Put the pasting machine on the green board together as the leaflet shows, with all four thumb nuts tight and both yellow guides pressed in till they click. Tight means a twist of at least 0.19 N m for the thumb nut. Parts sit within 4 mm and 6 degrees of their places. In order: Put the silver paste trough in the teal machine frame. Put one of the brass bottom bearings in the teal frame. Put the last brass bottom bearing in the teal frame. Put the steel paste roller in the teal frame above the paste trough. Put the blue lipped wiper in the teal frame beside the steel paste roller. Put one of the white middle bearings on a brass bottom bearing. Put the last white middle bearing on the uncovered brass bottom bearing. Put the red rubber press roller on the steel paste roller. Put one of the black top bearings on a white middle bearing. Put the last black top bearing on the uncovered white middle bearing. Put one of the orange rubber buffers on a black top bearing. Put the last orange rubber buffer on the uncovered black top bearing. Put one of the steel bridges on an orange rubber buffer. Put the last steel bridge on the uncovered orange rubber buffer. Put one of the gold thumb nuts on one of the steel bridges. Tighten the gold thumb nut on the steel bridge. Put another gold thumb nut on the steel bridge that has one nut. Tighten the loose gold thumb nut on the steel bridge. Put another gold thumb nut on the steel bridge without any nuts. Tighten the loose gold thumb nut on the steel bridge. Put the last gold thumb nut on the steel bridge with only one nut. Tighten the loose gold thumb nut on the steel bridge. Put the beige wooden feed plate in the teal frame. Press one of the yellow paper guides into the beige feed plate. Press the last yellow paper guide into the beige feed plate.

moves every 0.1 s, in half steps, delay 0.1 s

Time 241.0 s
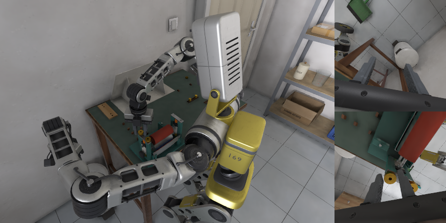C540 R475657401500600499600500500031e520582453 L411668365500600500405500531061e458614310

R500500500500388500500e484530520
R500502500500388500500
R500500500500386500500e486528515
R500500500500386500500
R500500500500388500500
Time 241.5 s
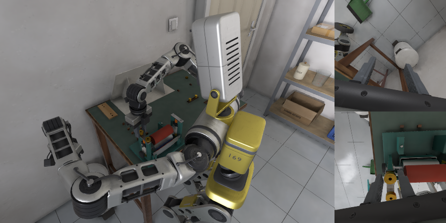C540 R475657401501600500550500587031e516590459 L411668365500600500405500531061e458614310

R500500500500388500500e489526511
R500500500500386500500
R500500500500386500500e491522507
R500502500500388500500
R500500500500388500500
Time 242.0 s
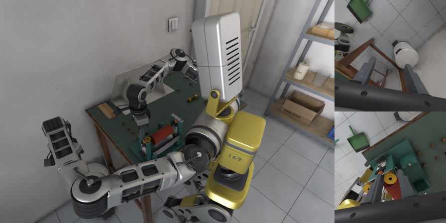C540 R475657401501600500449500586031e513597462 L411668365500600500405500531061e458614310

R500500500500386500500e492522503
R500500500500386500500
R500500500500388500500
R500500500500388500500e494518501
R500500500500388502500
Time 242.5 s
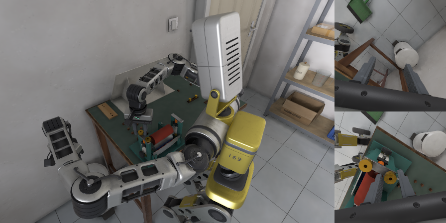C540 R475657401501600500400501498031e511604463 L411668365500600500405500531061e458614310

R500502500500386502500
R500500500500386500500e496514502
R500500500500388500500
R500500500500388500500
R500502500500386500500e496514500
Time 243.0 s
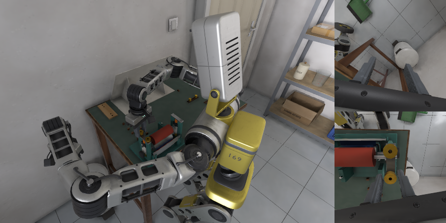C540 R475657401500600500452500412031e510608464 L411668365500600500405500531061e458614310

R498500500500386500500
R500500498500386500500
R500500498500394500500
R500500500500434502500
R500500500500476500487e502496502
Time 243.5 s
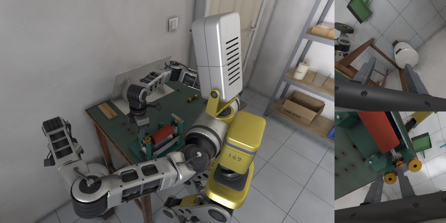C540 R475657401500600500552500414031e509613464 L411668365500600500405500531061e458614310

hold
hold
hold
R500500500500502500493
R500500500500502500504
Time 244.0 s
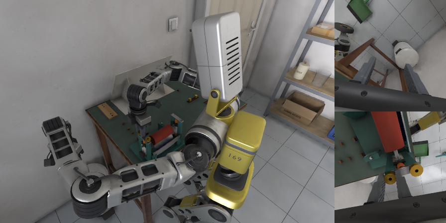C540 R475657401500600500561500420023e509613464 L411668365500600500405500531061e458614310

hold
hold
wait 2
R500500500500546500500
R500500500500594500500
R500500500500612500500e504484500
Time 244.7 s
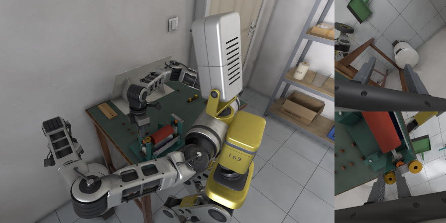C540 R475657401500600500540500408022e509612464 L411668365500600500405500531061e458614310

R500500500500612500500
R500500500500612500500
R500500500500614500500e504484498
R500500500500614500500
R500500500500614500500e506480499
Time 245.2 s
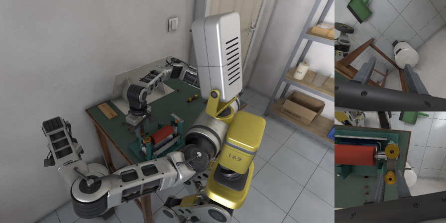C540 R475658401500600500440500420022e510609464 L411668365500600500405500531061e458614310

R500500500500612500500
R500500500500612500500
R500500500500614500500e506478497
R500500500500614500500
R500500500500614500500e507476495
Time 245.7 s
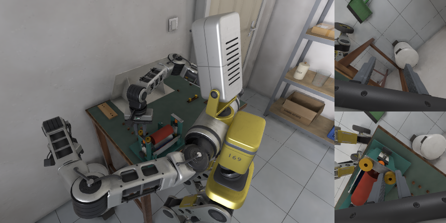C540 R475658401500600500401500513022e511604463 L411668365500600500405500531061e458614310

R500500500500614500500
R500500500500612500500e509476493
R500500500500612500500
R500500500500614500500e509474491
R500500500500614500500
